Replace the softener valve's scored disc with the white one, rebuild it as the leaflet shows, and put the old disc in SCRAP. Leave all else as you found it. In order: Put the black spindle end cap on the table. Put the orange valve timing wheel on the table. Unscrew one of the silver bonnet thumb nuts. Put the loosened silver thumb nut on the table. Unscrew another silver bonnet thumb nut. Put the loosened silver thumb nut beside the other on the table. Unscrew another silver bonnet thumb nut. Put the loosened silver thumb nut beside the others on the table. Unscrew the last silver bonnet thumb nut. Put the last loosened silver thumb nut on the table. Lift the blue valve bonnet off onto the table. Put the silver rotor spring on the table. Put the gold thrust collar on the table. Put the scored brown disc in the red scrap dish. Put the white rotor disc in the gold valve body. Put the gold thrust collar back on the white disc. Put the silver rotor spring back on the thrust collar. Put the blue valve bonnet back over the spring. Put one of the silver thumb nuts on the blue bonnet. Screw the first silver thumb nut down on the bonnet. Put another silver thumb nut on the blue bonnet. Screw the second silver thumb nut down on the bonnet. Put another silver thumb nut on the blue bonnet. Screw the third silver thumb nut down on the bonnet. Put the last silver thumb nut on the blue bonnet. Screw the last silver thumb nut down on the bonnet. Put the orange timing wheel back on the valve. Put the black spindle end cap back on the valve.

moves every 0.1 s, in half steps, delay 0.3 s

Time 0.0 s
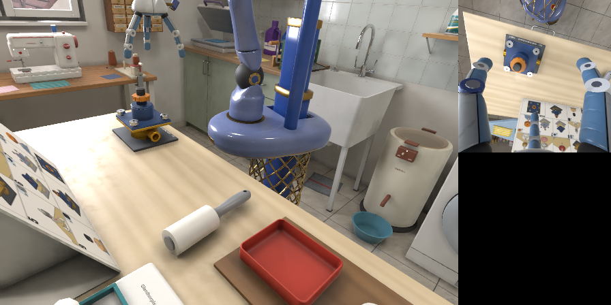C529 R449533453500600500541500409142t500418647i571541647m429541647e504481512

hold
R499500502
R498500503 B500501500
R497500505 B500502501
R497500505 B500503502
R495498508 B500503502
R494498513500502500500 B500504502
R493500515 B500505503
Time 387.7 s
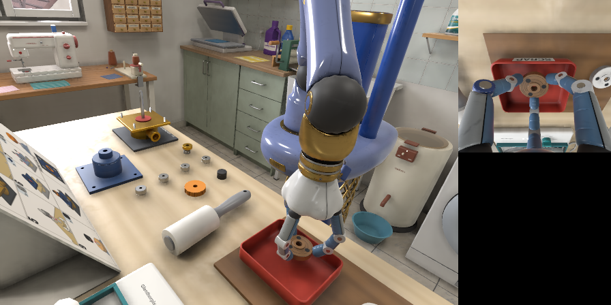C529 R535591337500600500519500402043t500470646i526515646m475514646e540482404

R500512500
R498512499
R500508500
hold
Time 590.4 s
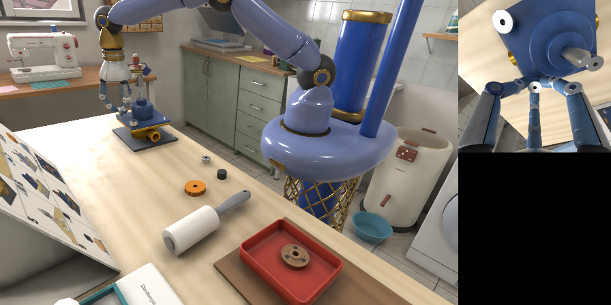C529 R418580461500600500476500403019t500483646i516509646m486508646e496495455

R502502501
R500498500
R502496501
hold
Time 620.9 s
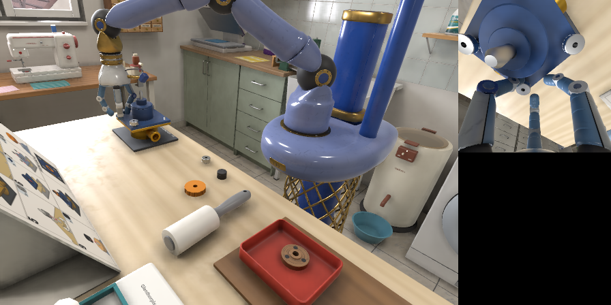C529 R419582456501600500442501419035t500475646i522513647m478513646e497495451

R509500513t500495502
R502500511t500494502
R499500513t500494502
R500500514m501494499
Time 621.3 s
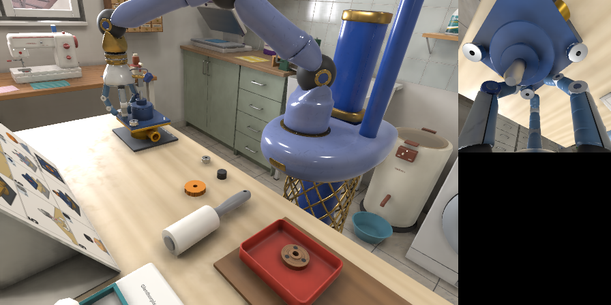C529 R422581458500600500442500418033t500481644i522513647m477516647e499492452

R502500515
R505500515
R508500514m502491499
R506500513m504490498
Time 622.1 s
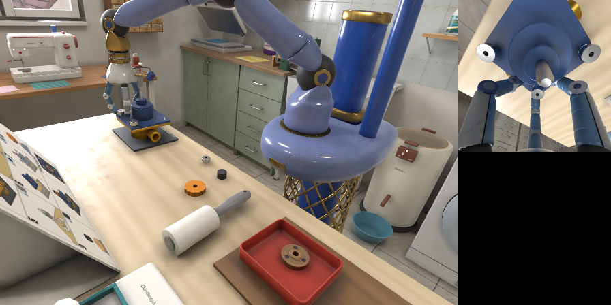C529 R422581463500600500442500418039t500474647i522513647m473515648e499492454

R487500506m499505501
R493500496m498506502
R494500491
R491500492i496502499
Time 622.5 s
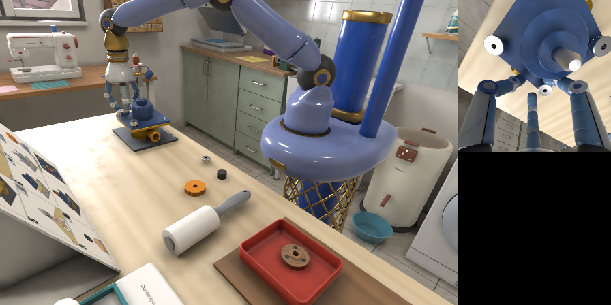C529 R419581466501600500442501419035t500474647i525513647m480508645e496496456

R488500493i495503499
R487500494i494503499
R486500496
R487500499i492503498
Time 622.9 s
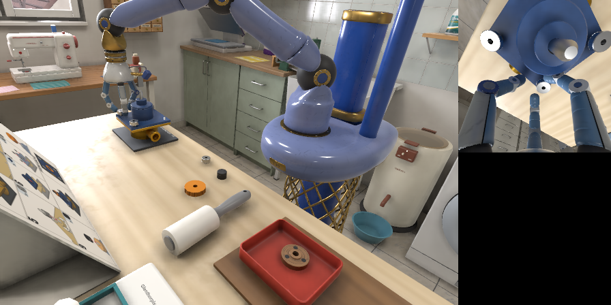C529 R418581464501600500442501418038t500474647i527511647m478513647e495497455

R486500503i491502498
R488498504i490500497
R492500495
R496500483i492496497
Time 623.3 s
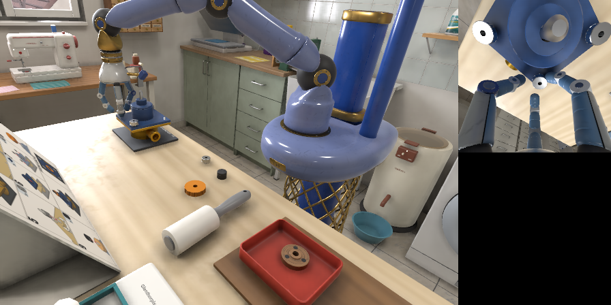C529 R416581463501600500442501418038t500474647i526515648m478513647e494500455

R499500476
R499500476i503498501
R504500486i506499502
R509500494
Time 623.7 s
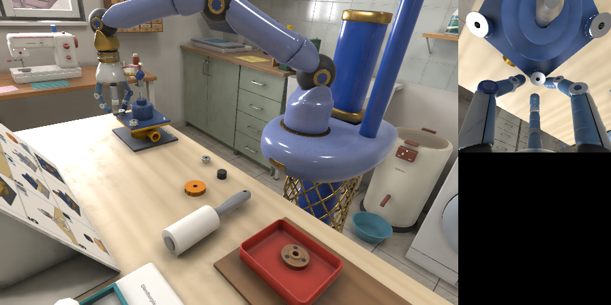C529 R414581461501600500442501419033t500474647i517515645m478513647e493501454

R513500494t500503499
R511500493t500504499
R513500491
R511498490t500505499
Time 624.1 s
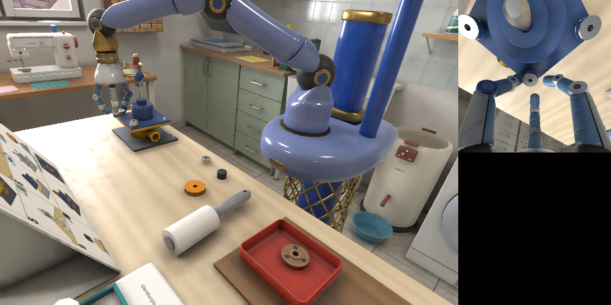C529 R415581459500600501442501419037t500471647i522513646m478513647e494499453

R510498488t500506498
R507500488
R504500486t500507498
R503500488t500507498
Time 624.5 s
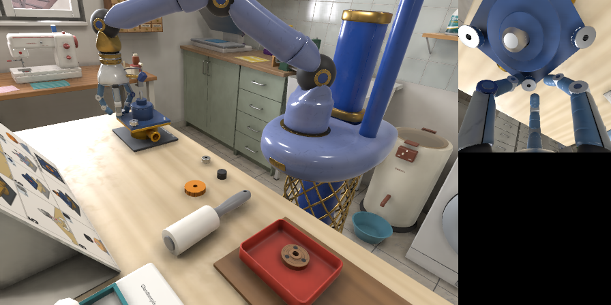C529 R417581458500600501442501418037t500471648i522513646m478513647e496497452

R508500495
R514498504t500508498
R520498510
R520498513t500503499
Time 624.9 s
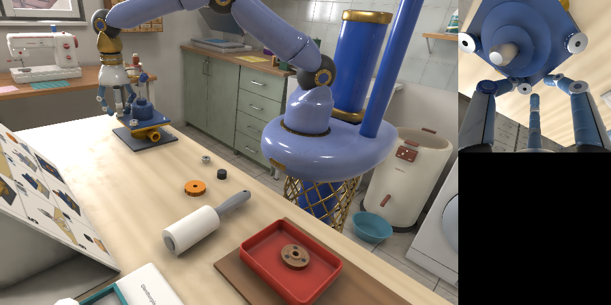C529 R419582456501600501442501419036t500473647i522513646m478513647e497495451

R510500514t500497501
R501500513t500495501
R499500513m501494499
R500500514
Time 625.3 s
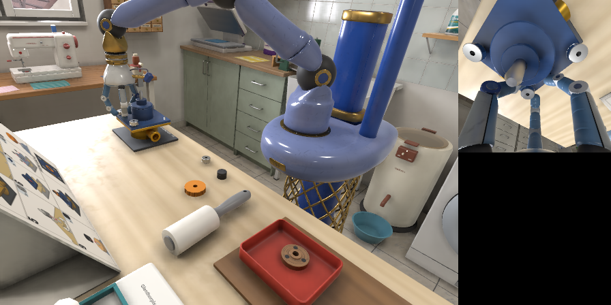C529 R422581458500600500442500418034t500479645i522513646m477517648e499492452

R503500514m502493498
R504500512m502491498
R507500511m503490497
R507500511m504489497
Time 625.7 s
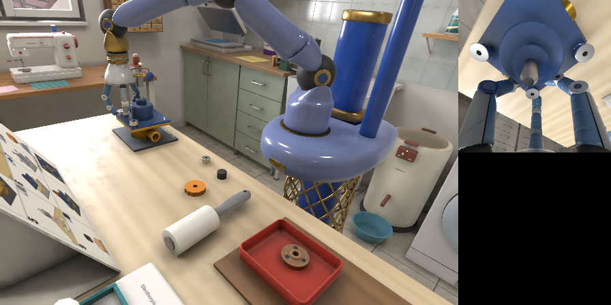C529 R422581460500600500442500418038t500475646i522513646m476519648e499492453

R500500514m506489497
R492500516m508490497
R485500516m507495498
R483500515m501503500
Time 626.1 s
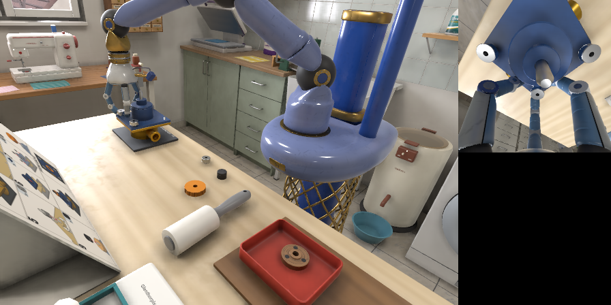C529 R422581463500600500442500418038t500474646i522513646m473513647e499492454

R489500507m498506501
R493500496m497506502
R492500490
R489500491i496501499
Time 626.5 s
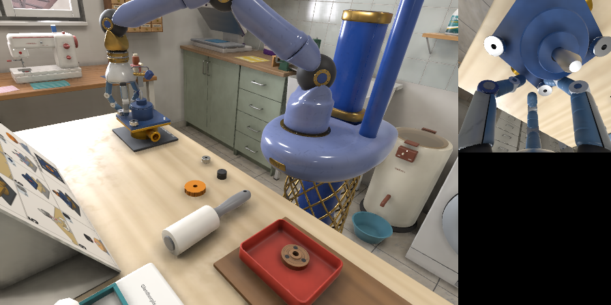C529 R420581466501600500442501418034t500474646i525513647m480508645e496495456

R488500493
R488498493i494503499
R487500494i493503499
R487500499i492503499
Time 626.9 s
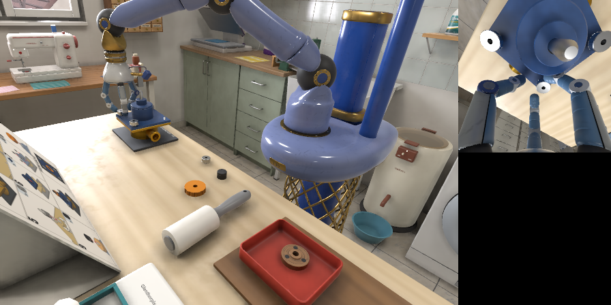C529 R418581464501600500442501418037t500474646i527510647m477513647e495497455

R486500503i492501499
R487498506i491500498
Ri492497498
hold
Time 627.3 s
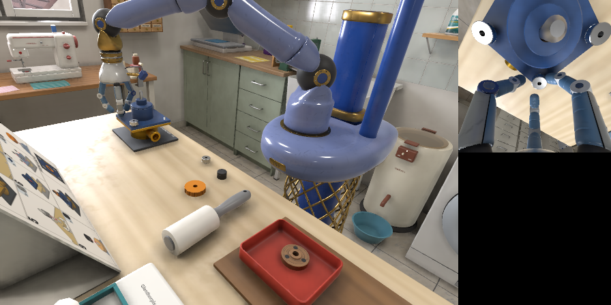C529 R416581463501600500442501418038t500474646i526515647m477513647e494500455

hold
R509500496i496495498
R518500490500498500500
R523500486500490500500i499493499
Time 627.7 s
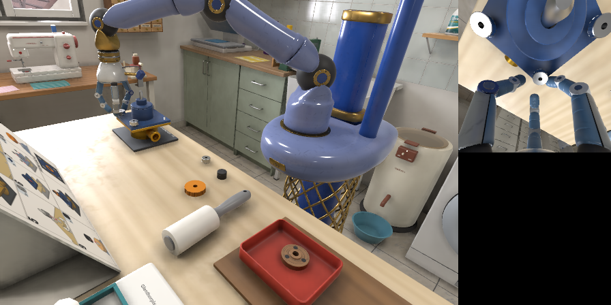C529 R414581464501600500442501419036t500474646i520518647m477513647e493501455

R522498488500480500500i502493499
R511498493500470500500
R504498498500466500500i503499500
R500500500500464500500i504502501
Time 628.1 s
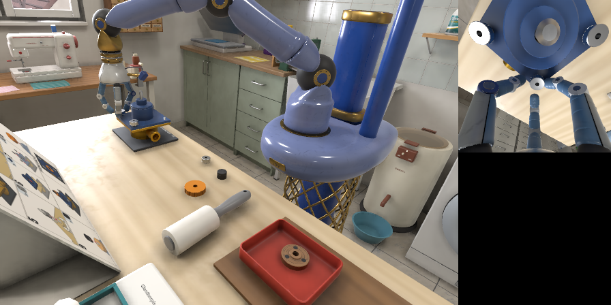C529 R418581461500600500446500416033t500474646i518514646m477513647e496496454

R501500498500466500500
R500500500500478500500i502502501
Ri501501501
hold
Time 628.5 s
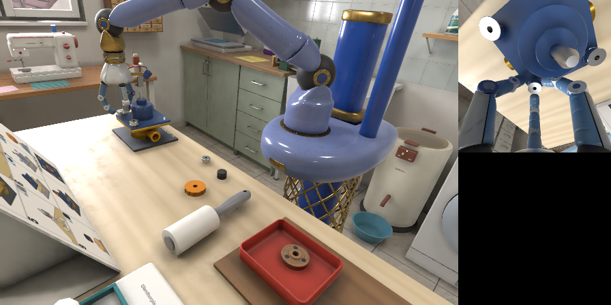C529 R419581461500600500469500405034t500474646i521512645m477513647e497495455

hold
Rt500504500i496498500m504498500
hold
Rt500504500i496497500m505498500
Rt500504500i496497500m505498500
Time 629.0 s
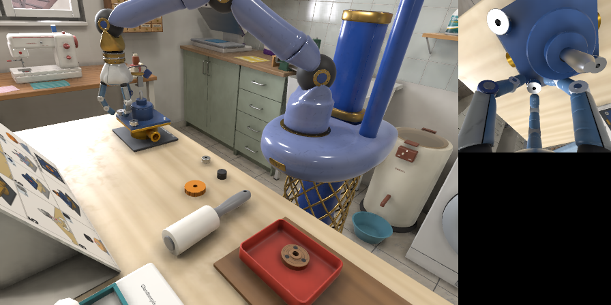C529 R419581461500600500475500403032t500476646i521512647m479512647e496495456

Rt500504500i496497500m504497500
Rt500504500i496498500m504497500
Rt500499500i495498500m500499500
Rt500503499i495498498m505497498
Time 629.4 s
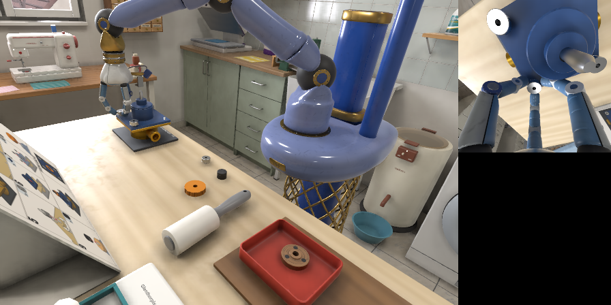C529 R419581461500600500475500403022t500481647i516509647m483510647e496495456

Rt500509496i489494494m513493493
Rt500511495i487493492m515492492
R502500501500506500500
R502498501500514500500
R502498501500520500500
R502498501500524500500t500510495i486492492m516490491
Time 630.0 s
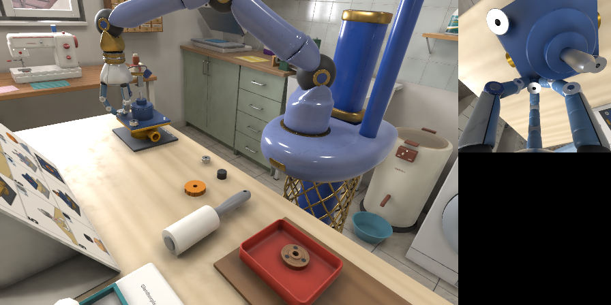C529 R419582461500600500474500403019t500482646i515508646m484509647e496495456

R502498501501524498500t500509496i487493493m513491492
R500498500501524498500t500510495i485493491m515489491
R500498500500524500500t500512495i483492491m517488490
R503498499500524500500t500510496i484493492m514489492
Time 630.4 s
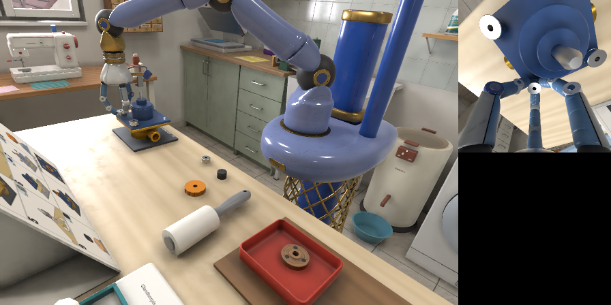C529 R419582461501600500458501409019t500483646i515508646m485510647e496495455

R502498501500522500500i485494493m513490493
R502498501500522500500t500511495i483493491m515489491
R502498501500524500500t500513494i481492490m517487490
R503498499500524500500i480491489m517486489
